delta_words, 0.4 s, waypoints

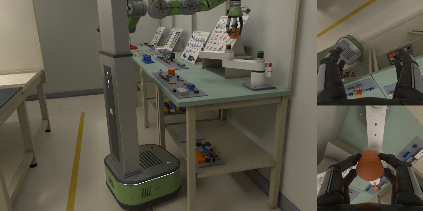R 445 115 1712, -1 100 0, -67 0 -74, 37, tips 19 -26 146, 18 27 146, -18 25 146, -18 -25 145. L -393 204 2211, 0 100 0, 27 0 96, 126, tips 18 74 147, 18 -74 147, -18 -74 147, -18 74 147. Base. Camera 1196, -1 30 95, 100 4 0

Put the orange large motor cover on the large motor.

R right 99 down 40 near 122 tipright 1 close 15t499519493i501473491m501475491r501525491 L right 0 tipaway 0 B500500500
